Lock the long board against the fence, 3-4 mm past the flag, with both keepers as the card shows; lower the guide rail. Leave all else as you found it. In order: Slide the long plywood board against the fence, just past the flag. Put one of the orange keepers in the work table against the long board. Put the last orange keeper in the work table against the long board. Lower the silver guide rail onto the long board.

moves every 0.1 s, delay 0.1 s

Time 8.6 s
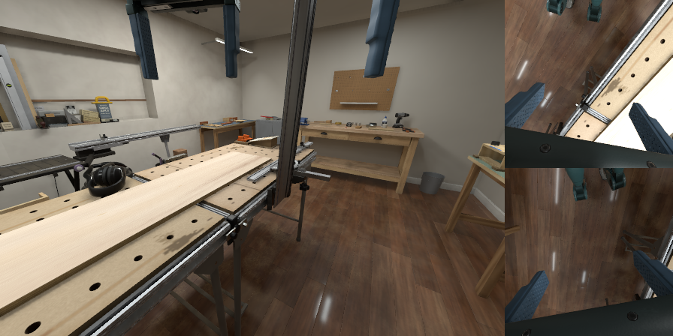C520 R545497297499600500402500520110e580478241 L481495323501600500402501520110e443476269 E511520

hold
R500497500 L500497500
R500490500e500491500 L500490500e500491500
R500482500e500482500 L500482500e500482500
R500476500e499477501 L500476500e501478500
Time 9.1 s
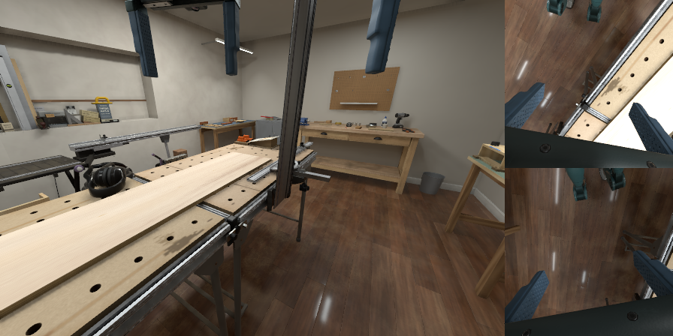C520 R545497297499600500402499520110e580478241 L481495323501600500402501520110e443476269 E511520

R500475500e496477499 L500474500e505478498
R500476500e498477500 L500476500e504477498
R500481500e503479500 L500482500e496479501
R500490500e505485500 L500490500e493484501
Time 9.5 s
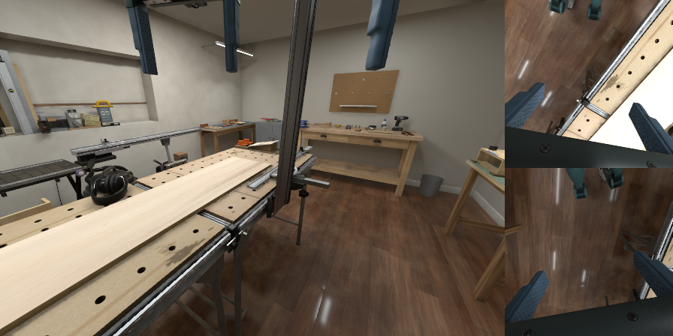C520 R545496297499600500402499520110e580478241 L481494323501600500402501520110e443476269 E511520

hold
hold
hold
hold
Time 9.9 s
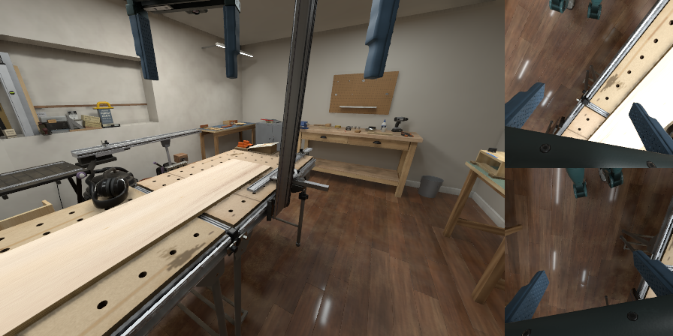C520 R545497297499600500402500520110e581478241 L481495323501600500402501520110e442476269 E511520

hold
B498501500
B495504500
B489507501
B484511502
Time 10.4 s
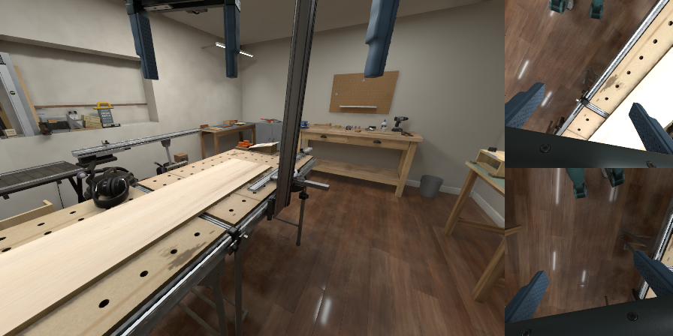C520 R545498297499600500402499520110e580478241 L481496323501600500402501520110e442476269 E511520

B478514502
B473517502
B469520503
B465523503
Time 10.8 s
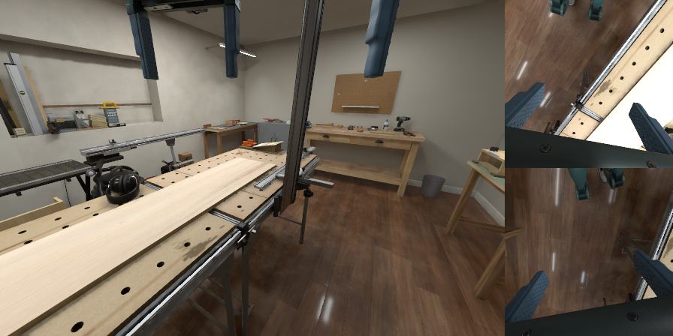C520 R545497297499600500402499520110e580478241 L481495323501600500402501520110e442476269 E511520

B460526504
B456529504
B452531504
B449533504
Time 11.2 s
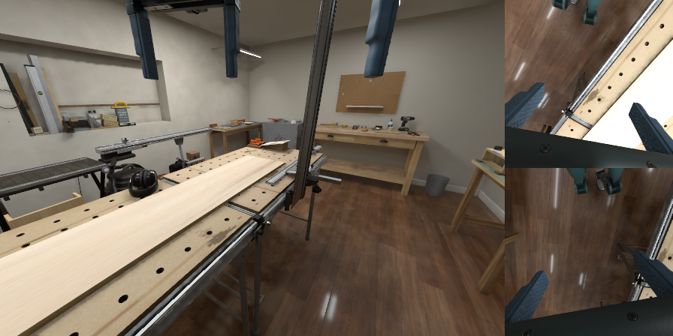C520 R545497297499600500402499520110e580478241 L481495323501600500402501520110e442476269 E511520

B446534505
B444536505
B442538505
B441539505
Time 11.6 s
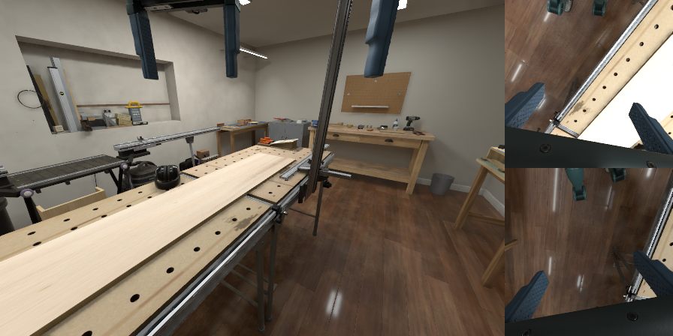C520 R545497297499600500402499520110e580478241 L481495323501600500402501520110e442476269 E511520

B439539506
B438539506
B438540506
B439540505
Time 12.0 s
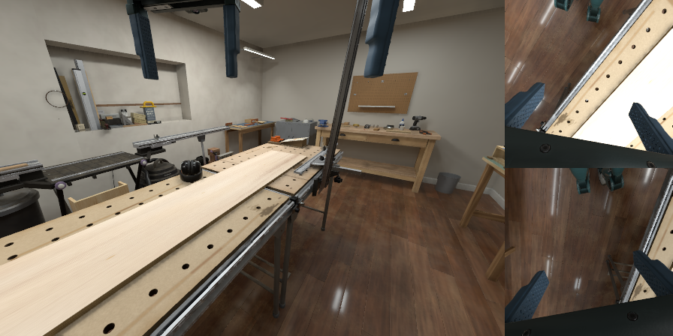C520 R545497297499600500402499520110e580478241 L481495323501600500402501520110e442476269 E511520

B439540505
B440539505
B441538505
B444536505
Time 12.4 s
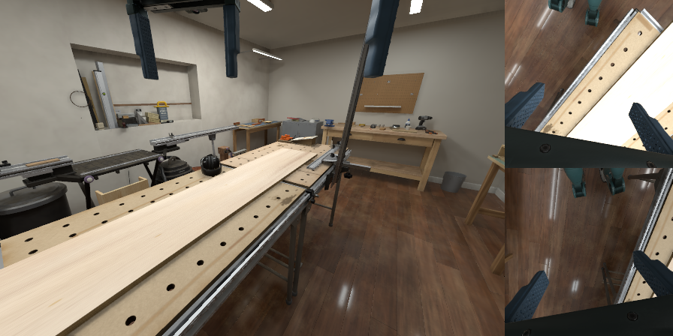C520 R545497297500600500402500520110e581478241 L481495323501600500402501520110e443476269 E511520

B446535505
B450533505
B452531504
B456528504
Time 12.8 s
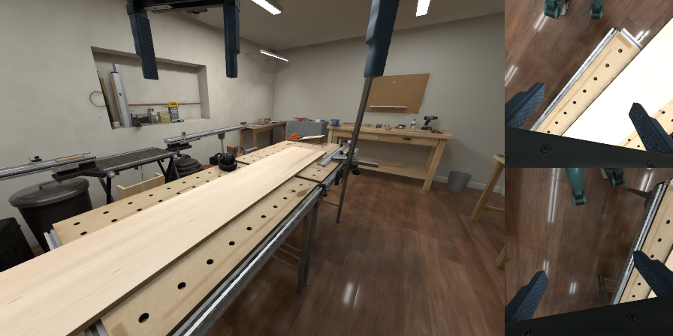C520 R545497297500600500402500520110e581478241 L481495323501600500402501520110e443476269 E511520

B460526504
B465523503
B469520502
B473517502
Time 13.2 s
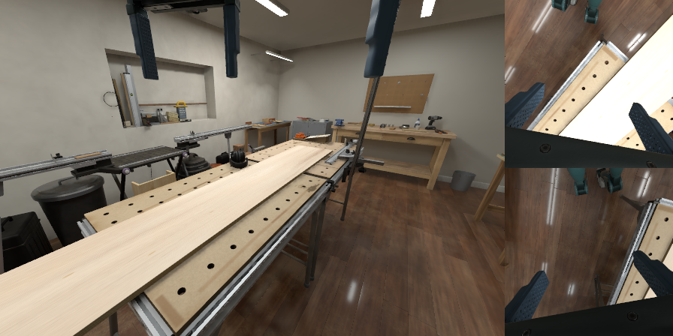C520 R545497297500600500402500520110e581478241 L481495323501600500402501520110e443476269 E511520

B478514502
B483511502
B489508501
B494504501
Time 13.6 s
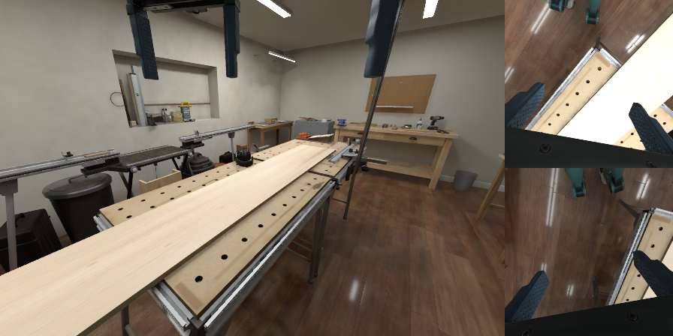C520 R545497297500600500402500520110e581478241 L481495323501600500402501520110e443476269 E511520

B498502500
B498505501
B496511501
B494518502
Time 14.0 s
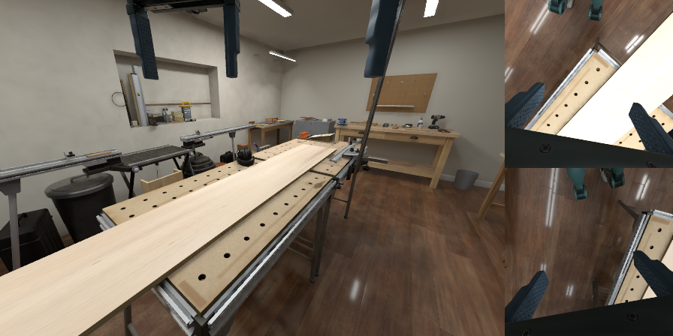C520 R545498297499600500402499520110e580478241 L481495323501600500402501520110e442476269 E511520

B492523502
B490528503
B489531503
B488534503
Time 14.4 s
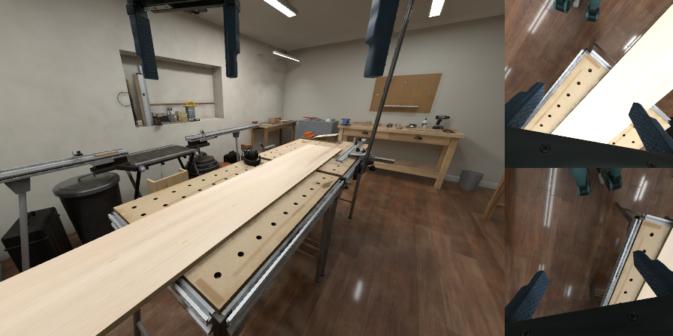C520 R545497297499600500402499520110e580478241 L481495323501600500402501520110e442476269 E511520

B488536503
B488537504
B488537504
B488535504
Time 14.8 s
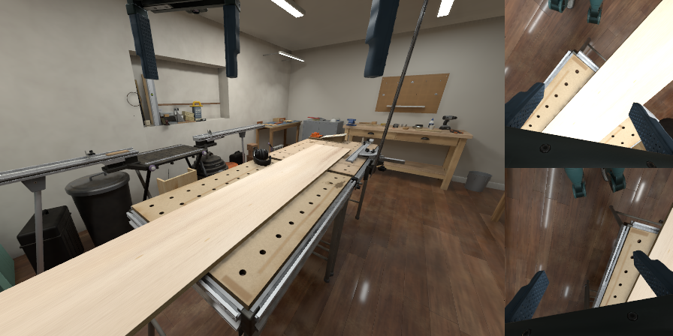C520 R545497297499600500402500520110e581478241 L481495323501600500402501520110e443476269 E511520

B488533503
B489530503
B491526503
B493521502
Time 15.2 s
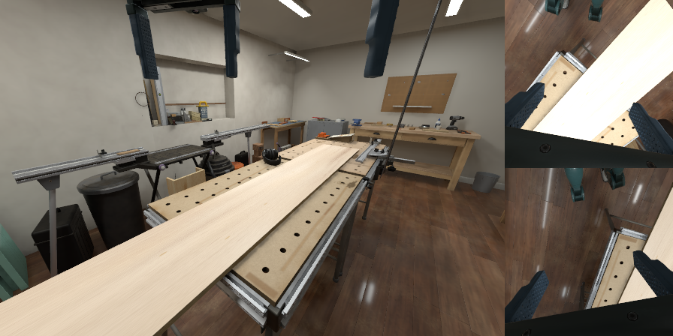C520 R545497297500600500402500520110e581478241 L481495323501600500402501520110e443476269 E511520

B495515501
B497509501
hold
hold
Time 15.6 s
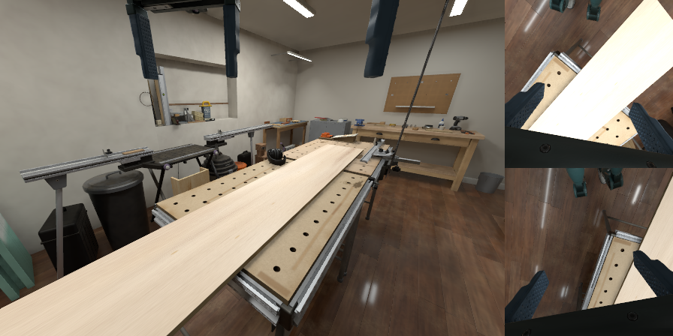C520 R545497297500600500402500520110e581478241 L481495323501600500402501520110e443476269 E511520

R503503500500499500500 L499502501500499500460
R512516499501493498500e522508502 L487513504502493499460e477501498
R523529498502486496500e541517504 L473525507504486499460e456505498
R529536498503483495500e545521500 L467531508505483499460e447510500
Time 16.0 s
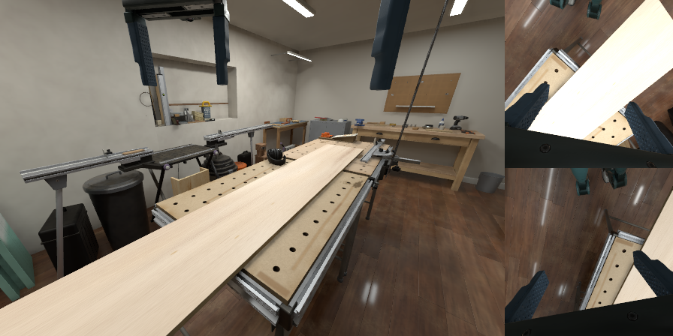C520 R550504297502600501401502510110e589482242 L475501325502600503401501510090e433477269 E511520

R530537498503483495500 L467531509506482499460e448515502
R530537498503483495500 L467531508506483498460e450520505
R530537498503483495500 L467531508505483498460e453524507
R529537498503483495500 L467531509505483499460e456528509
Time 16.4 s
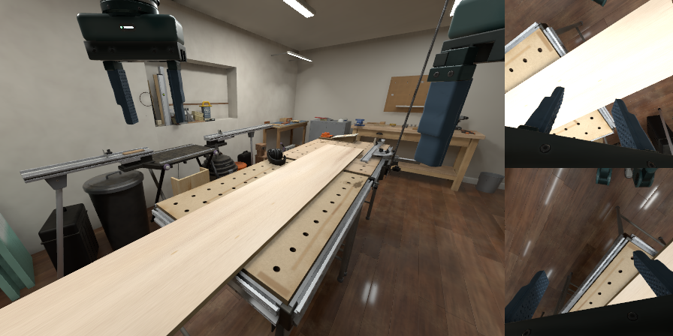C520 R562520296508599508402510486110e605490239 L462514328502599511401504485054e412485271 E511520

R530537498503483495500 L468531509505482499460e458531510
R530536498503483495500 L467532509505482498460e460535510
R529536498503483495500 L467531508505483499464e463538509
R528535498503483494500 L466532508505483499500e466541508
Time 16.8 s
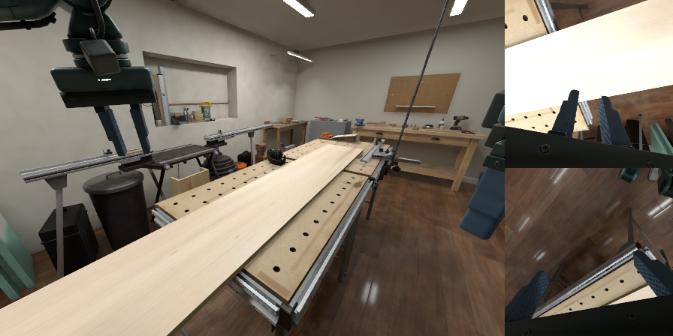C520 R575535295513598515409518462110e618501234 L448527332500598519408508461018e395500275 E511520

R528533497503484494500 L467531508505482499500e470542507
R527530496503483495500 L467531508505482499500e473543504
R526528494503483495500 L467531507505483499500e476539499
R525526493501483495500 L468530505505483499500e479537495
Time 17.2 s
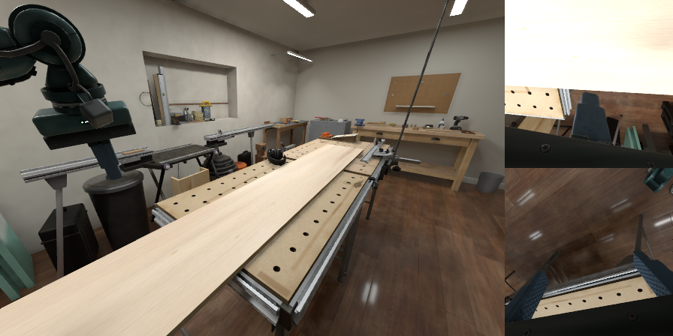C520 R586548293516596523423527442110e628515227 L434540335497596526422514439000e383517276 E511520

R524524492500483495500 L468529503505482499500e481535492
R524522491498484495500e514537488 L469528502505482499500
R523520489496484495500e511533488 L470526501505483499500
R523518487494484495500 L471525499505483499500
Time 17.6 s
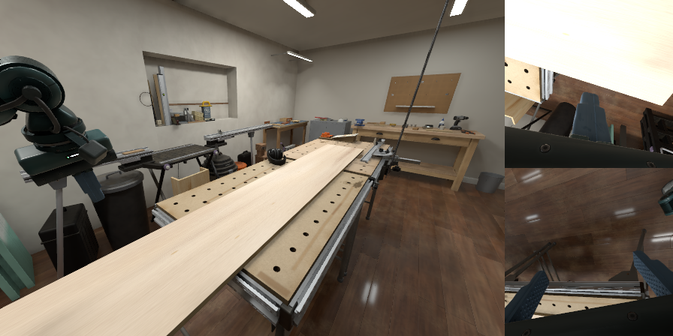C520 R596558289516596525442530424110e633530221 L421552336491594532440521423000e376532272 E511520

R522515486494484495500 L471525497505483499500
R521513485494484495500 L472525495503482498500
R520511485494483495500 L474523493501482497500
R520510485495483495500 L475522491500482497500
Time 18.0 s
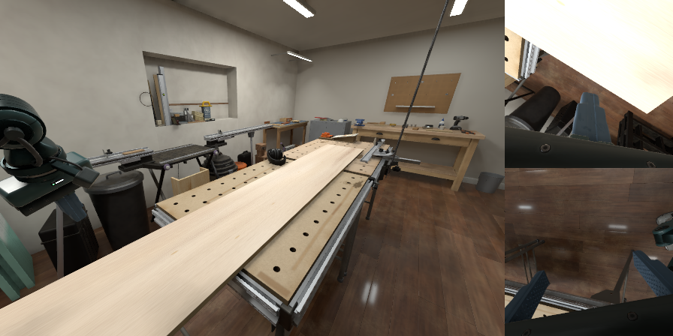C520 R605564283517596521464526410110e635541215 L409563335486593533463526411000e372544266 E511520

R520510485495484495500 L475522489499482497500
R520509484494484494500 L476521488499482496500
R520509484494484494500 L477519487500482496500
R520510485495484495500 L479518485500483497500e498519483
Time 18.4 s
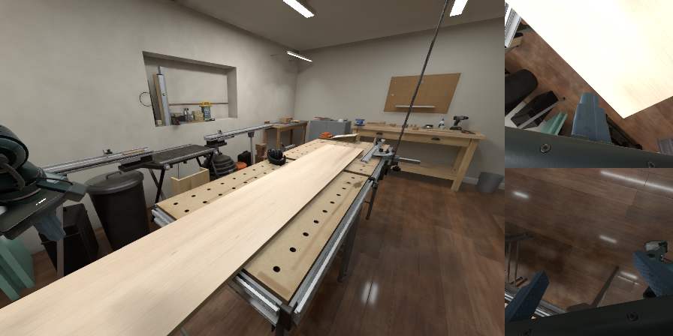C520 R614568276520596518488520403110e635550208 L398571330483594529489527404000e370555259 E511520

R519510486495484495500e497518483 L480517484499483497500
R519509485495484495500e495511480 L480517483499483497500
R519509485494484495500e494508479 L480516482499482497500e499513480
R513505490496489497500 L480516481499482496500e499507476
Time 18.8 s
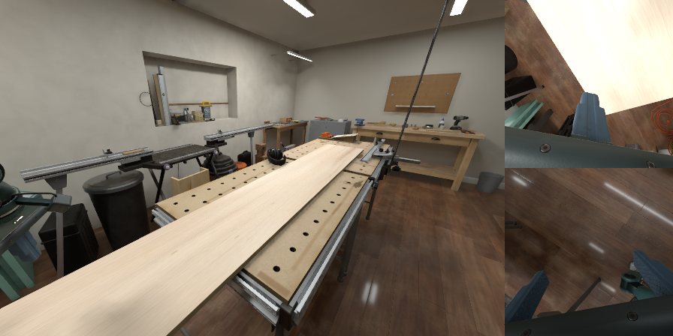C520 R622572270522596516513513402110e633556200 L390578323481595523515526405000e370562252 E511520

R505502496 L480516482500482496500e500504475
L480517482500482497500e500503473
L480517482499482497500e500499474
R500500500 L480517481499482496500e501498474
